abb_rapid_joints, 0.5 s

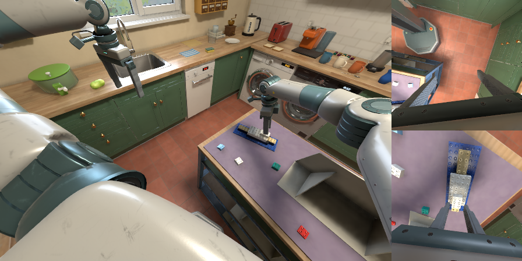R joints 89 0 -112 52 -89 88 -35, 729 -64 964, -1 -34 -94, 100 -5 0, 43. L joints 13 105 -3 116 108 -92 25, 400 543 1204, 0 0 -100, 0 100 0, 128. Torso joints 811. Base. Camera 121 42 1530, 54 32 -78, 51 -86 0
T_ROB_R: MoveAbsJ [89.0,-0.1,-111.9,52.1,-88.7,87.9,-34.8], vmax, fine, tool0;
T_ROB_R: g_MoveTo 43.4;
T_ROB_L: MoveAbsJ [12.8,105.4,-2.9,116.5,107.9,-92.2,24.8], vmax, fine, tool0;
T_ROB_L: g_MoveTo 128.0;
Set_torso [810.5];
Set_base [0.0,0.0,0.0];

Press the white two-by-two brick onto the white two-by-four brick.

T_ROB_R: MoveAbsJ [89.8,1.7,-111.2,57.5,-88.0,87.9,-29.8], vmax, fine, tool0;
T_ROB_L: MoveAbsJ [12.9,105.4,-3.0,116.5,107.9,-92.2,24.8], vmax, fine, tool0;
Set_base [-0.1,-0.1,0.0];
